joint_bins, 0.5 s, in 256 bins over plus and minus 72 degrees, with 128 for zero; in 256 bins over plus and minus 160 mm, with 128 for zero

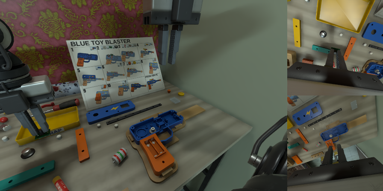R joints -5 136 37 103 -38 100 -129, 322 -269 242, 0 0 -100, -26 -97 0, 15. L joints 122 17 -107 89 -59 86 -117, 433 38 96, 0 0 -100, -3 -100 0, 10. Torso joints 211. Base. Head -35 30. Camera 114 -52 309, 71 -50 -50, -57 -82 0

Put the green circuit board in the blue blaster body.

128 128 128 128 128 128 128 36 128 128 128 128 128 128 128 18 128 127 128 126 128 128
